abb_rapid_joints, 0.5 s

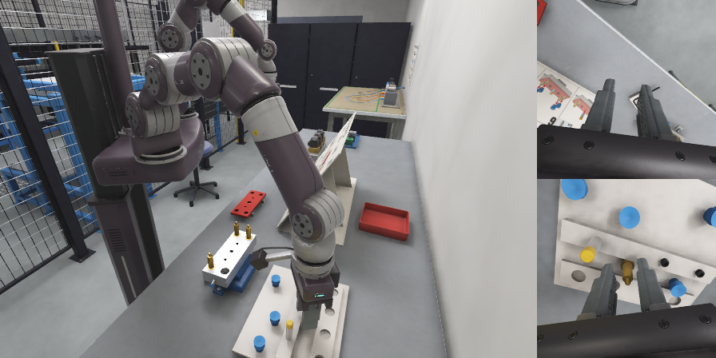R joints 51 54 13 73 0 39 -52, 366 -571 894, 0 0 -100, 0 100 0, 28. L joints -9 6 18 111 0 46 7, 386 133 1086, 0 0 -100, 5 100 0, 30. Torso joints 761. Base. Camera 247 -892 1353, 13 88 -47, 99 -14 0
T_ROB_R: MoveAbsJ [51.4,54.3,13.0,73.3,0.3,39.1,-51.6], vmax, fine, tool0;
T_ROB_R: g_MoveTo 27.8;
T_ROB_L: MoveAbsJ [-9.5,5.8,17.9,110.5,0.0,45.9,6.6], vmax, fine, tool0;
T_ROB_L: g_MoveTo 29.6;
Set_torso [761.2];
Set_base [0.0,0.0,0.0];

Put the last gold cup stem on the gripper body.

T_ROB_R: MoveAbsJ [51.2,54.6,13.0,73.0,-0.2,39.4,-51.0], vmax, fine, tool0;
T_ROB_R: g_MoveTo 0.0;
Set_base [0.0,0.1,0.0];
